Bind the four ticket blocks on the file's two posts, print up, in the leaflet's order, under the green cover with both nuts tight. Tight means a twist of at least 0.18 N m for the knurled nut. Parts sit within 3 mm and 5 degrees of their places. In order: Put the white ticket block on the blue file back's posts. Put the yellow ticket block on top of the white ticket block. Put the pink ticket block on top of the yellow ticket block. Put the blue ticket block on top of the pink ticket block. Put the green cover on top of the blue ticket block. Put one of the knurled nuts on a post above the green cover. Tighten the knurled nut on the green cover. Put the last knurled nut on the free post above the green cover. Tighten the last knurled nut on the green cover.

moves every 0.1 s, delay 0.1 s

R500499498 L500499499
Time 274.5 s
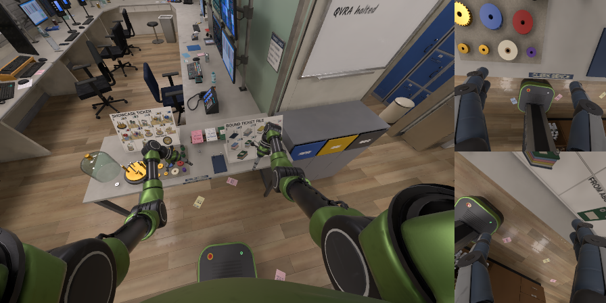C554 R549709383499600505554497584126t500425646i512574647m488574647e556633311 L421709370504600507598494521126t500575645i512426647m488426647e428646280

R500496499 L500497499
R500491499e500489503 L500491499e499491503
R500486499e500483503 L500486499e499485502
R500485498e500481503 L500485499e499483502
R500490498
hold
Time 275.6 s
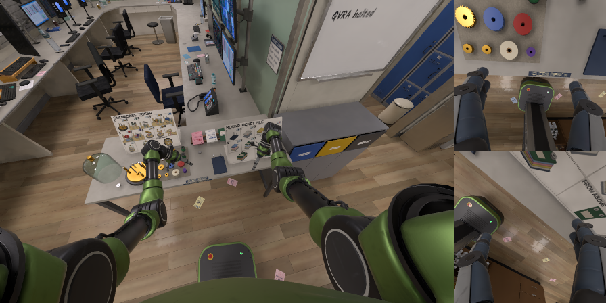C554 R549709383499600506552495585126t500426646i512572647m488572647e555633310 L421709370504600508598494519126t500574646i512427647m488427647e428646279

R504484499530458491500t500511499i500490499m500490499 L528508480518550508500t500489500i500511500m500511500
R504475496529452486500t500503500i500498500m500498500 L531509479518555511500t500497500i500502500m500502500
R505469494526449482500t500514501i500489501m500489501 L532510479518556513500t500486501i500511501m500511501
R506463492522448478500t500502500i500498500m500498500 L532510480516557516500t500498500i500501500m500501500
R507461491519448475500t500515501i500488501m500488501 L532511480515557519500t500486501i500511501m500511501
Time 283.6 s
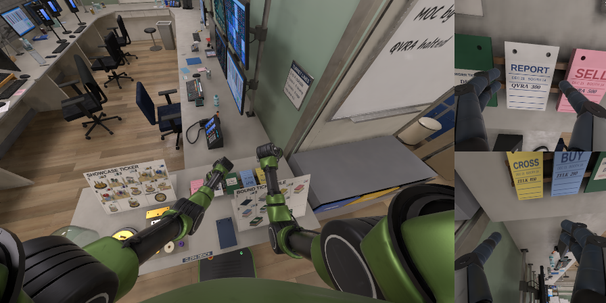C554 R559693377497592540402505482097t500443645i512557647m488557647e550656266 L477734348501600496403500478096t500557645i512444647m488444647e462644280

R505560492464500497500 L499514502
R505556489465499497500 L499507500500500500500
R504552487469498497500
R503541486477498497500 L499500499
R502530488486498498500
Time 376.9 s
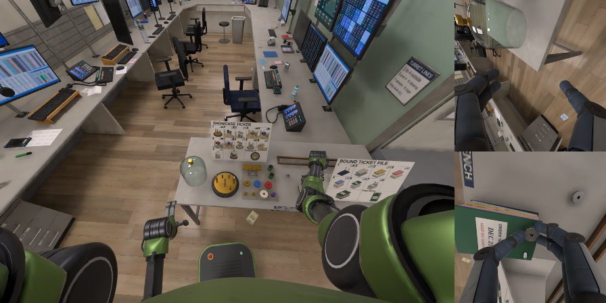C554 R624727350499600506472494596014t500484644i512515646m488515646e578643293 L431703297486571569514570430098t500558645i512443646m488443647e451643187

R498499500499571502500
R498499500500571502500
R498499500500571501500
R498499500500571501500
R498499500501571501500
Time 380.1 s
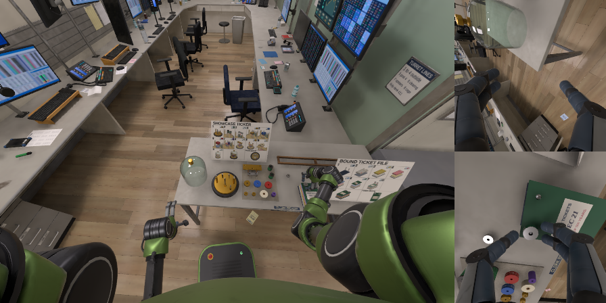C554 R623727350501600495528494404036t500472645i512525647m488526646e573653272 L431703297486571569514570430098t500558645i512443646m488443647e451643187

R499498499501429501500
R499498498501429501500
R499498498500429501500
R498498498500429500500
R498498498499429500500
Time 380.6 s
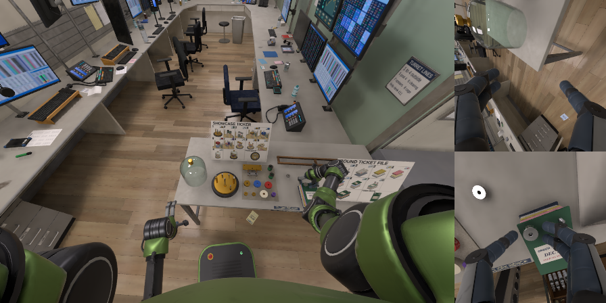C554 R623727350505600500598495482039t500471645i512528647m488527647e583646283 L431703297486571569514570430098t500558645i512443646m488443647e451643187

R499499497499430500500
R500498497499430500500
R500498497499430500500
R500498498499429500500
R500499498499429500500
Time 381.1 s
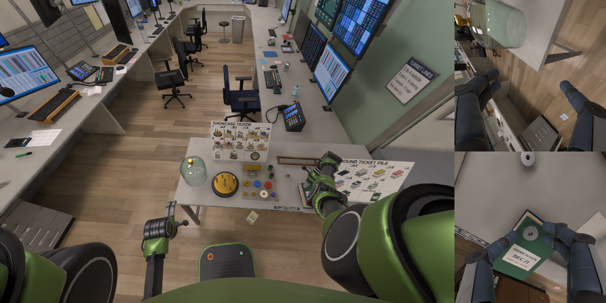C554 R623727350503600504575495566039t500471645i512528647m488527647e587638295 L431703297486571569513570430098t500558645i512443646m488443647e451643187

R500499499500429499500
R500499498500429499500
R500499499500429499500
R500498499500429499500
R501498499500430499500
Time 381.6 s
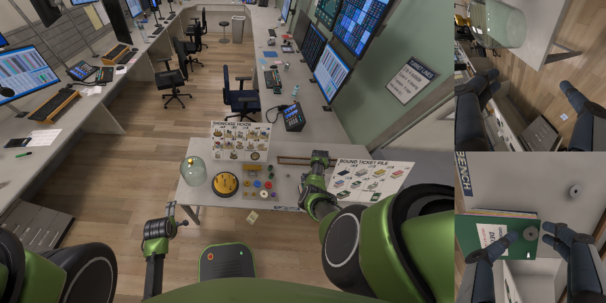C554 R624727350498600505475494597039t500471645i512528647m488527647e580641294 L431703297486571569514570430098t500558645i512443646m488443647e451643186

R500499499500430499500
R500499500501429498500
R500500500501429499500
R500499500501429499500
R500499500501429499500
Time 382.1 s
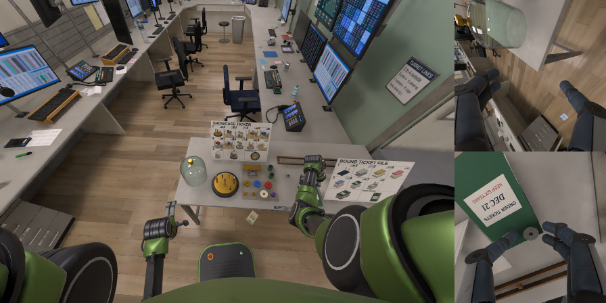C554 R624727350494600502409494540039t500471645i512528647m488527647e571650282 L431703297486571569514570430098t500558645i512443646m488443647e451643187

R499500501502430499500
R499500501502432499500
R500499501502439499500
R500499500502458499500
hold
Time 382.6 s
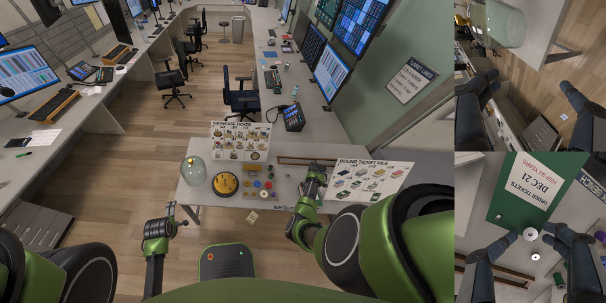C554 R624727350495600496416494447039t500471645i512528647m488527647e567654271 L431703297486571569514570430098t500558645i512443646m488443647e451643187

R500500499
R500499500501498500500
hold
hold
Ri500499500m500499500
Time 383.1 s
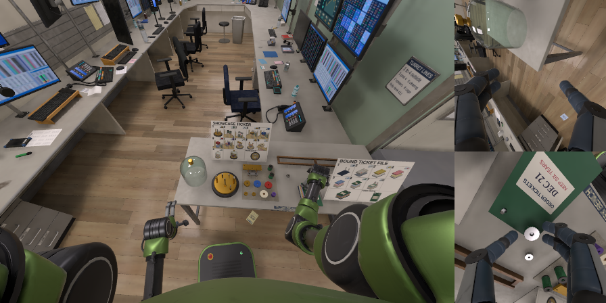C554 R624727351497600497428495431039t500471645i512528647m488527647e566654269 L431703297486571569514570430098t500558645i512443646m488443647e451643187

R499499499500501500500t500508500i500491500m500491500
R499499499500502500500t500511500i500488500m500488500
R499500499500503500500t500511500i500488500m500488500
R500499499500505500500t500510500i500495500m500495500
R500499499500516500500t500504501i500500499m500500499
R500500498500530500500t500504498i500495498m500495498
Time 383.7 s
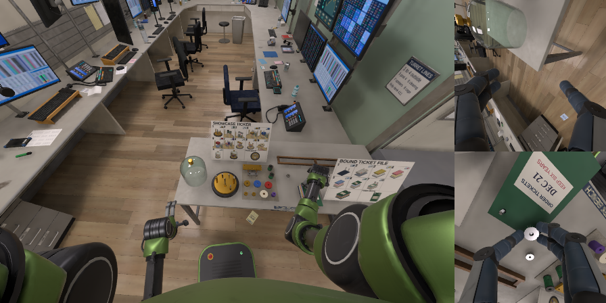C554 R624727351496600497425495434018t500482646i512518647m488517647e566654270 L431703297486571569514570430098t500558645i512443646m488443647e451643187

R500501498500547500500t500513493i500487495m500486495
R500500497500559500500t500522488i500480492m500479492
R500499498500566500500t500524487i500480492m500480491
R500499498500569500500m500481492
R499499498499570499500
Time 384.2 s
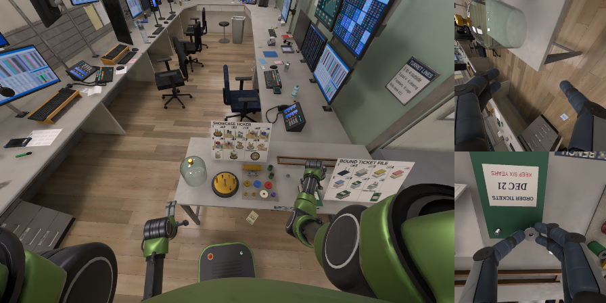C554 R624727350494600500401494490014t500483644i512515646m488515646e568653275 L431703297486571569514570430098t500558645i512443646m488443647e451643187

R499499498499571499500t500523489
R499499498499571500500
R498499498499570500500
R498499499499570501500
R498499499499570501500
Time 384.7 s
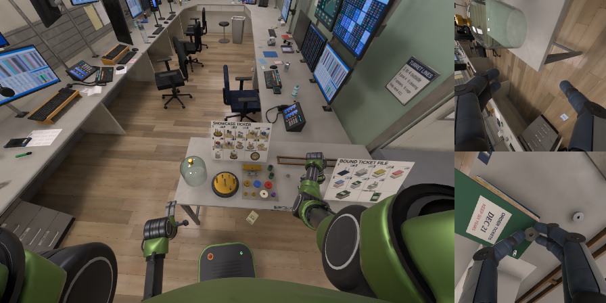C554 R624727350497600505438494578014t500484644i512515646m488515646e575646289 L431703297486571569514570430098t500558645i512443646m488443647e451643187

R498499499499570501500
R498499499499570501500
R498499500500571501500
R498499500500571501500
R498499500500571501500
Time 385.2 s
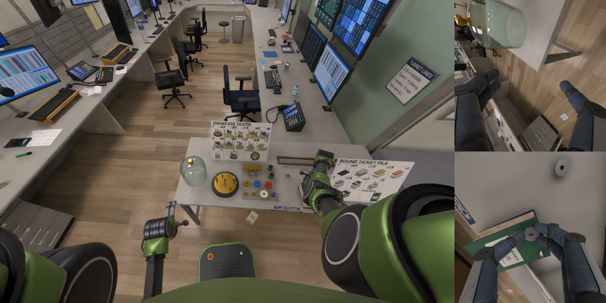C554 R624728349502600504540495591014t500484644i512515646m488515646e584637297 L431703297486571569514570430098t500558645i512443646m488443647e451643187

R498499501500570501500
R499499501501570501500
R499499501501571501500
R499499501501571501500
R500499501501571501500
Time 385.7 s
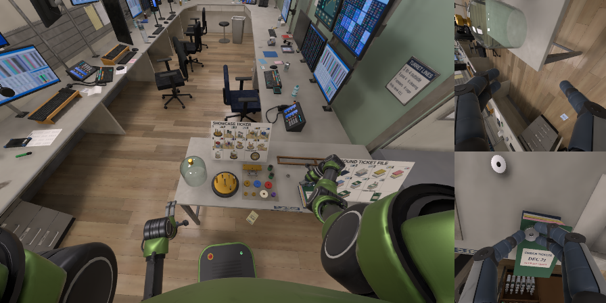C554 R623728350505600500599495516014t500484644i512515646m488515646e587640291 L431703297486571569514570430098t500558645i512443646m488443647e451643187

R500499501501571500500
R500499501501571500500
R501499501501571500500
R501499501501571500500
R501499500501570499500
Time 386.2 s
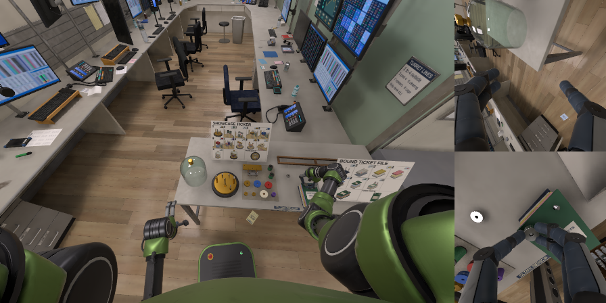C554 R623728350503600495574495433014t500484644i512515646m488515646e579649278 L431703297486571569514570430098t500558645i512443646m488443647e451643187

R501499500501570499500
R501499499501568499500
R501499499501565499500
R501499500502548499500
R500499500502528499500
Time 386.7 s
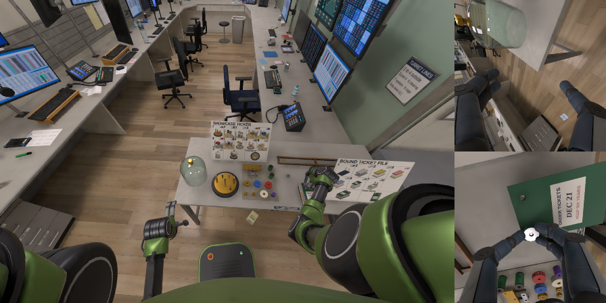C554 R624728350498600494477494403014t500484644i512515646m488515646e570654270 L431703297486571569514570430098t500558645i512443646m488443647e451643187

hold
hold
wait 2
R500498499t500514494i500488496m500488495
R500498499500498500500t500502499i500498499m500498499
R500497499500486500500t500499500i500501500m500501500
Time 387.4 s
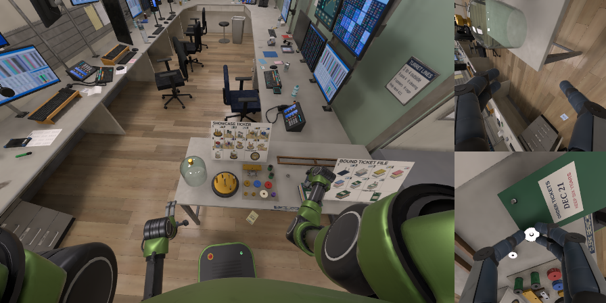C554 R624728351498600496462496408014t500484644i512515646m488515646e568654269 L431703297486571569514570430098t500558645i512443646m488443647e451643187

R499497499500471500500t500498500i500502500m500502500
R499497499500454500500t500497500i500503500m500503500
R498497499500441500500t500494500i500507500m500508500
R498498499501433500500t500490501i500509500m500511500
R498498500501430500500t500490501m500509500
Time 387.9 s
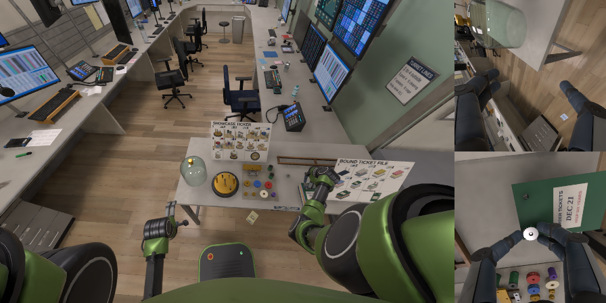C554 R624727350500600495503495400023t500479644i512520646m488519646e571653270 L431703297486571569514570430098t500558645i512443646m488443647e451643187

R499499500501429500500t500495501m500505500
R498499499501429501500m500501500
R498499499500429501500
R498499498500430501500
R499498498500430501500
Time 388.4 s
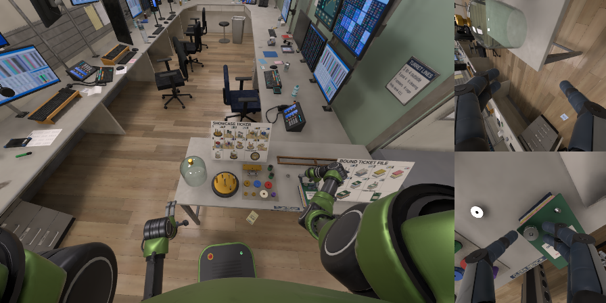C554 R623727350505600498586495449039t500471645i512527647m488528646e581648280 L431703297486571569514570430098t500558645i512443646m488443647e451643187

R499498497500429501500
R499498497499429500500
R499498497499429500500
R499498497499430500500
R499498497499430500500
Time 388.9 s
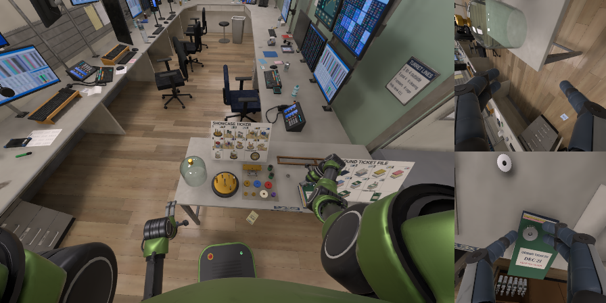C554 R623727350504600503589495545039t500471645i512527647m488527646e587639293 L431703297486571569513570430098t500558645i512443646m488443647e451643187

R499499498499429500500
R500499498500429499500
R501499499500429499500
R501499499500429499500
R500499499500429499500
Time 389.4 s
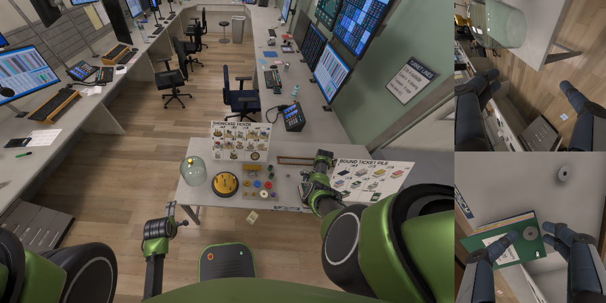C554 R624727350500600505521495598039t500471645i512527647m488527646e583639296 L431703297486571569514570430098t500558645i512443646m488443647e451643186

R500499499500429499500
R500499499500430499500
R500499499500430498500
R500499499501429498500
R500499500501429499500
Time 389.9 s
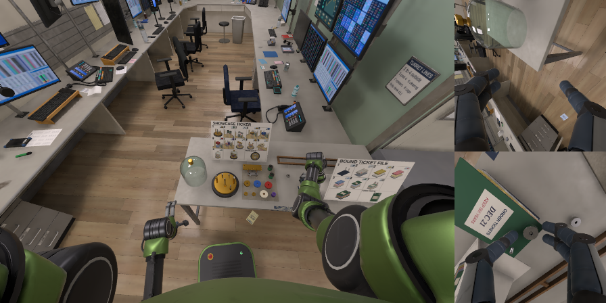C554 R624727350495600503422494563039t500471645i512527647m488527646e573647286 L431703297486571569514570430098t500558645i512443646m488443647e451643187

R500499500501429499500
R500500501501430499500
R499500500502432499500
R499500501502435500500
R500499501503451499500
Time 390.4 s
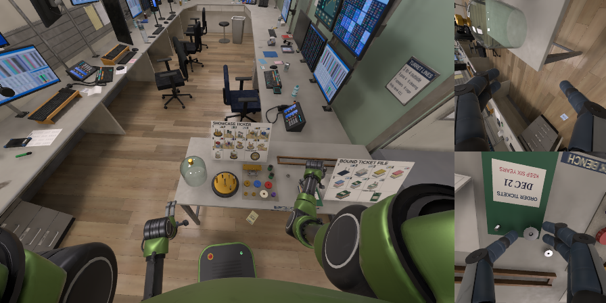C554 R624727350495600497405494468039t500471645i512527647m488527646e567653273 L431703297486571569514570430098t500558645i512443646m488443647e451643187

hold
R500499500502489499500
hold
hold
hold
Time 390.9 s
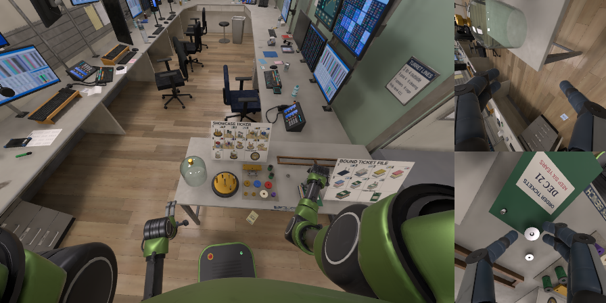C554 R624727351497600497427496431039t500471645i512527647m488527646e566654269 L431703297486571569514570430098t500558645i512443646m488443647e451643187

R500500499500501501500t500507500i500493500m500494500
Rt500512500i500488500m500488500
R500500499500502501500t500512500i500488500m500488500
R499500499500505500500m500492500
R499500498500516500500t500505498i500496499m500497499
R499500498499530500500t500513493i500489495m500490495
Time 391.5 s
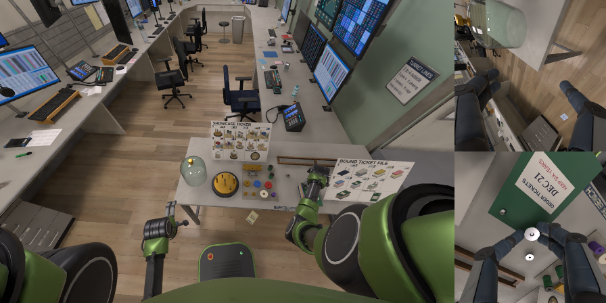C554 R624727351496600497426495433019t500482646i512518647m488518647e567654270 L431703297486571569514570430098t500558645i512443646m488443647e451643187

R500501498499547500500t500522488i500483492m500483492
R500500498499559500500t500523488i500483493
R500499498500567499500t500523489i500483493m500483494
R499499498500570499500
R499499498499570499500i500482493m500483493
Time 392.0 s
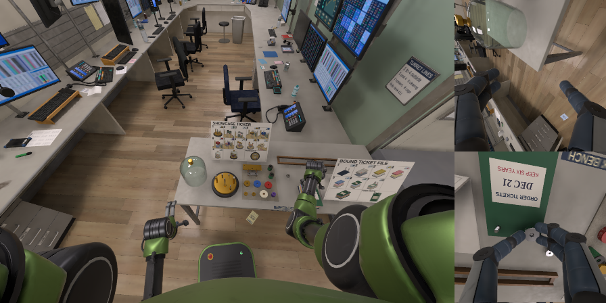C554 R624728350494600500401494489014t500484644i512516646m488516645e568653275 L431703297486571569513570430098t500558645i512443646m488443647e451643187

R499499498499570500500
R498499498498570500500
R498499498498571500500
R498499499498571500500
R498499499499571500500
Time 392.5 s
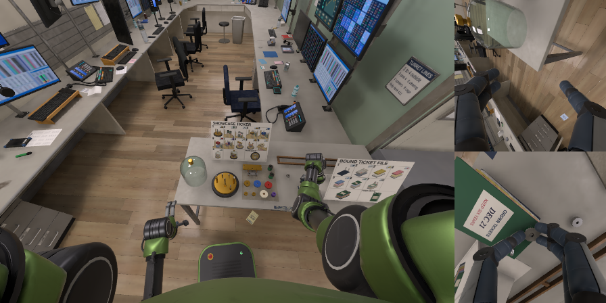C554 R624728350497600504437494577014t500484644i512516646m488515645e575646289 L431703297486571569514570430098t500558645i512443646m488443647e451643187

R498499499499571501500
R498499500499570501500
R498499500499570501500
R498499501500570501500
R498499501500571501500
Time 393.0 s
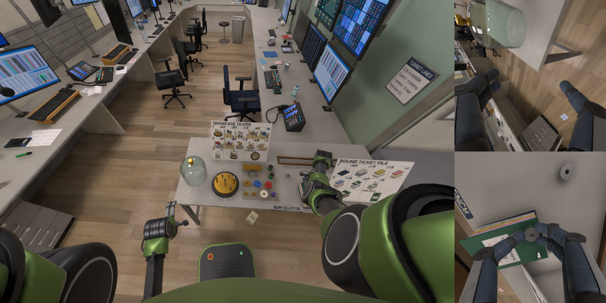C554 R624728350502600504531495595014t500484644i512515646m488515645e585637298 L431703297486571569514570430098t500558645i512443646m488443647e452643187

R498499501500571501500
R499499501501571501500
R499499501501571501500
R500499501501571501500
R500499501501571501500
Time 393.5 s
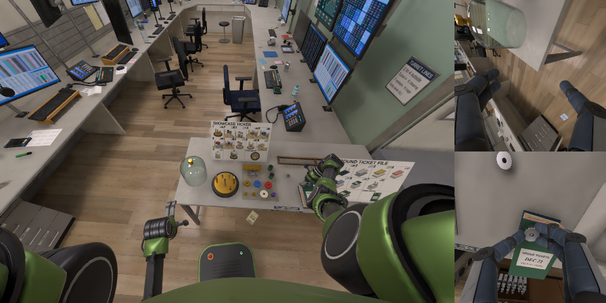C554 R623728350505600500596495526014t500484644i512515646m488515645e587640291 L431703297486571569514570430098t500558645i512443646m488443647e451643187

R500499501501571501500
R500499501502571500500
R501499501502571500500
R501499500501571500500
R501499500501571500500
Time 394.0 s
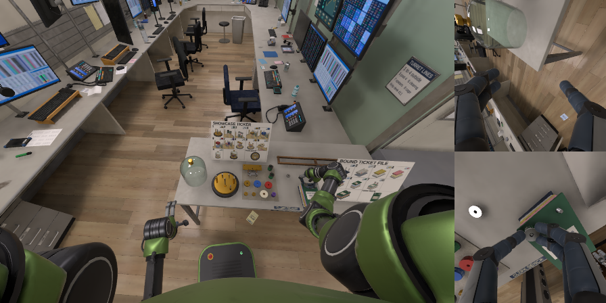C554 R623728350503600495574494433014t500484644i512516646m488515645e579649279 L431703297486571569514570430098t500558645i512443646m488443647e451643187

R501499500501570499500
R501499499501568499500
R501499499501565499500
R501499499502549499500
hold
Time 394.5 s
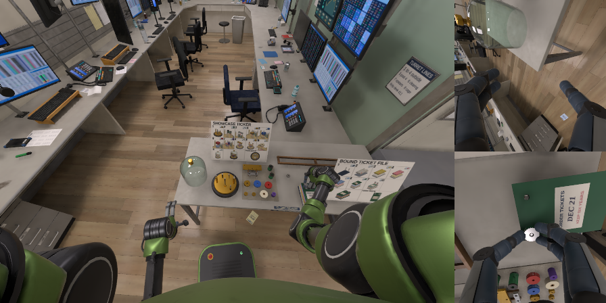C554 R624728350498600494486494401014t500484644i512515646m488515645e570654270 L431703297486571569514570430098t500558645i512443646m488443647e451643187

hold
hold
R500499499500501499500
hold
hold
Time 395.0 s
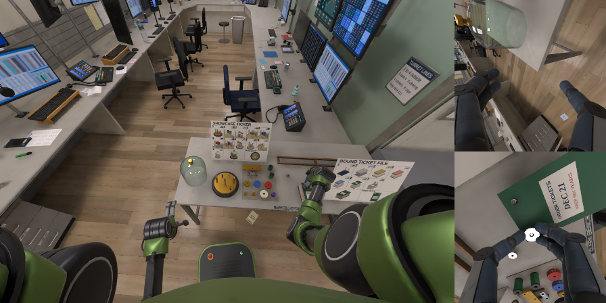C554 R624728351498600496462495408014t500484644i512516646m488515645e568654269 L431703297486571569514570430098t500558645i512443646m488443647e451643187

hold
Rt500514495i500489496m500490496
R499498499500498500500t500502499i500498499m500498499
R499497499500486500500t500499500i500501500m500501500
R499497499500471500500t500498500i500502500m500502500
R498497499500453500500t500497500i500503500m500503500
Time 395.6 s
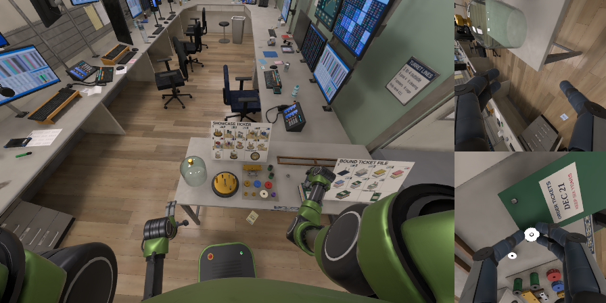C554 R624728351498600496463495407016t500483644i512517646m488516646e568654269 L431703297486571569514570430098t500558645i512443646m488443647e451643187

R498497499501440501500t500494500i500507500m500507500
R498497499501432501500t500490500i500509500m500510500
R499497500501429501500t500491501m500508501
R499498500501428501500t500495501
R498498499501428501500t500499501
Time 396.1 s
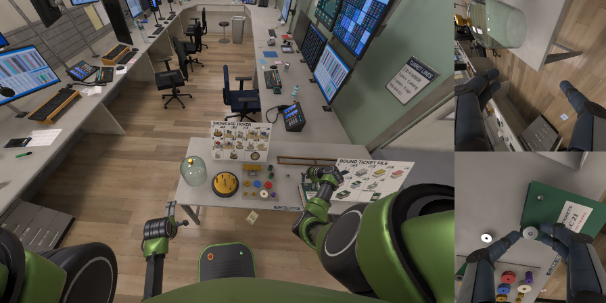C554 R624727350502600495542495410035t500473645i512525646m488526646e575652274 L431703297486571569514570430098t500558645i512443646m488443647e451643187

R498498499501428501500
R498498498501428501500
R498498498500428501500
R498498497499428501500
R499498497499428500500
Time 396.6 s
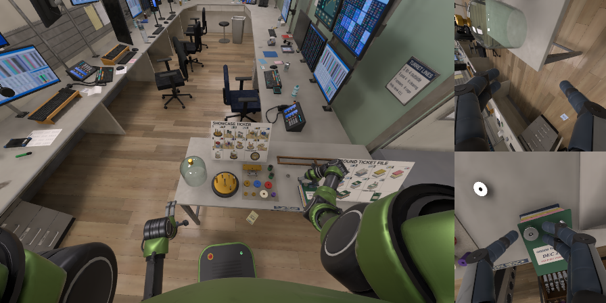C554 R623727350505600500598495479038t500472645i512527646m488527647e584644286 L431703297486571569514570430098t500558645i512443646m488443647e451643187

R500498497499428500500
R500499497500428500500
R500499497499428500500
R500500497499428500500
R500500498499428499500
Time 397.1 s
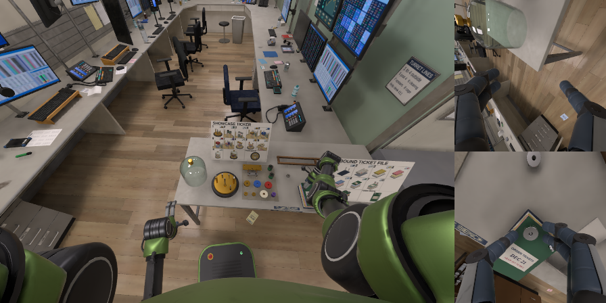C554 R623727350502600504569495572038t500472645i512527646m488527647e587637296 L431703297486571569513570430098t500558645i512443646m488443647e451643186

R501500499500428499500
R500500499500431499500
R500500499500450499500
hold
R500499499500490499500
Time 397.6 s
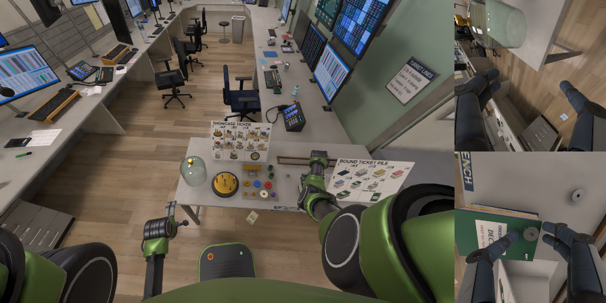C554 R624728349497600504470495595038t500472645i512527646m488527647e579642294 L431703297486571569514570430098t500558645i512443646m488443647e451643186

hold
hold
hold
R499499499500501499500t500508500i500492500m500492500
R499499499501502499500t500512500i500489500m500488500
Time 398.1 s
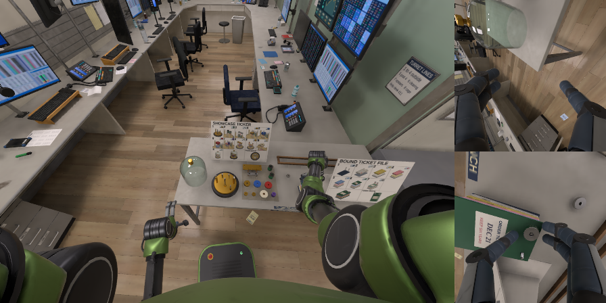C554 R624728349498600504462495592038t500472645i512527646m488527647e578642293 L431703297486571569514570430098t500558645i512443646m488443647e451643187

Rt500512500i500489500m500488500
R499499499501505499500t500505500i500496500m500496500
R499499499500516500500t500506498i500496499m500496499
R498499499500530500500t500515493i500490496m500489495
R498499499500547500500t500524488i500483493m500481492
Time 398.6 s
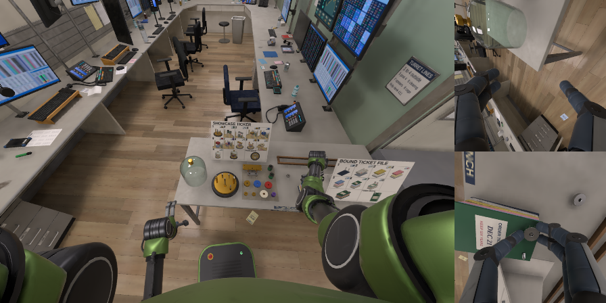C554 R624728350499600505471495596018t500482645i512517646m488517647e578642293 L431703297486571569514570430098t500558645i512443646m488443647e451643187

R498499500500559500500t500523488i500483493m500481492
R498499500500567501500t500524488i500482493m500481492
R498498500500571501500
R498498501501572501500
R499498501500572501500
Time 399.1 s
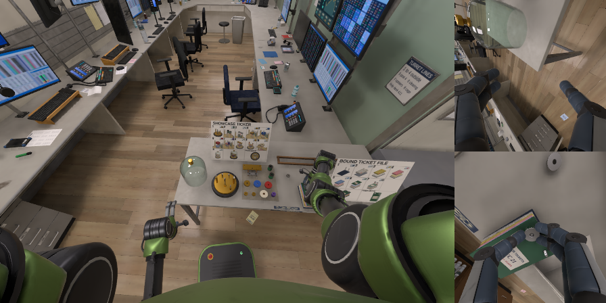C554 R623728350503600504554495584014t500484644i512516645m488516646e585637297 L431703297486571569514570430098t500558645i512443646m488443647e451643187

R499498501501572501500
R499498501501572501500
R499499501501572501500
R499499501501572501500
R500498501501571500500
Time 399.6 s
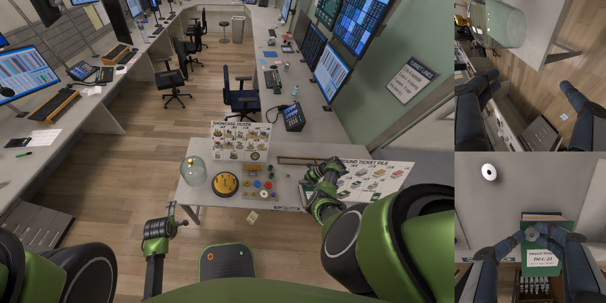C554 R623728350505600500600495499014t500484644i512516645m488516646e586642289 L431703297486571569514570430098t500558645i512443646m488443647e451643187

R500498500501571500500
R500499500501571500500
R500499500501572500500
R500499499501572500500
R500498499501571500500
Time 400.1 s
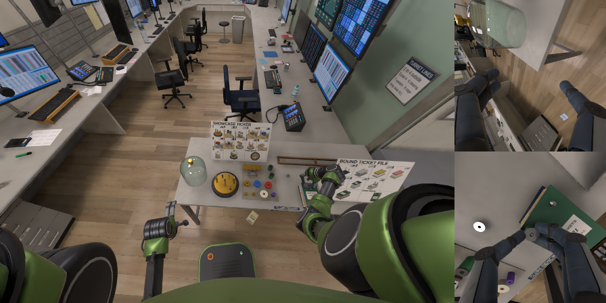C554 R624728351503600495552494415014t500484644i512516646m488516646e577650276 L431703297486571569514570430098t500558645i512443646m488443647e451643187

R500499498501569499500
R500499498501566499500
R500498499502549499500
R500498499502528499500
R499498499501511499500
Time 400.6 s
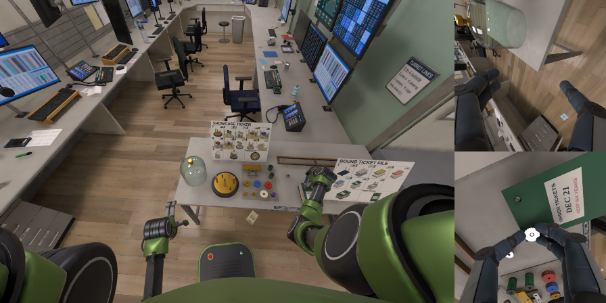C554 R624728351498600496467496406014t500485644i512516646m488516646e568654269 L431703297486571569514570430098t500558645i512443646m488443647e451643187

hold
hold
hold
Rt500514494i500489496m500488496
R499497498500498499500t500502499i500498499m500498499
R499496498500487499500t500499500i500501500m500501500
